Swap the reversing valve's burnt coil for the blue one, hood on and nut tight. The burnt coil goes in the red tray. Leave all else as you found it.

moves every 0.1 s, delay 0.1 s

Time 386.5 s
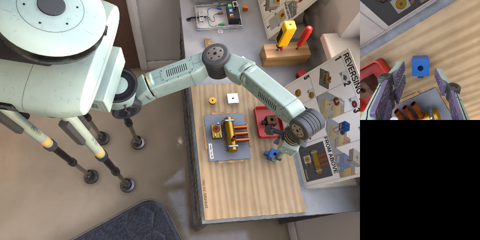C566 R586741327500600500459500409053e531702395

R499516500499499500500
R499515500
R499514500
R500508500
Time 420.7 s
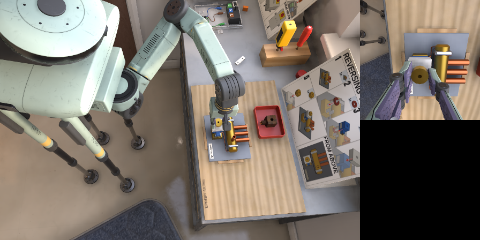C566 R534735353500600500600500508028e499690434

R500502500
hold
R500500500
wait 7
R500500500500501500500
R500500500500506500500
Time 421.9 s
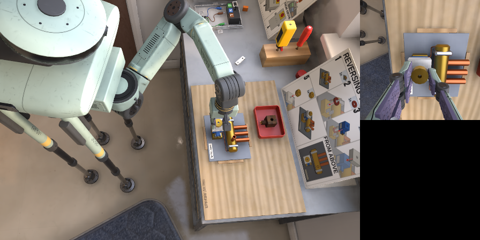C566 R534735353500600500600500508028e499690434

R500500500500510500500
R499500500500513500500
R499500500500513500500
R499500500500513500500
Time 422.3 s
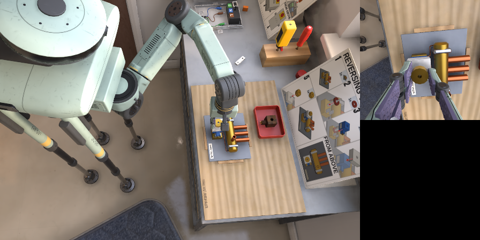C566 R534735353500600500600500496028e500692435

R499500500500513500500
R499500500500514500500
R499500500500514500500
R499500500500514500500
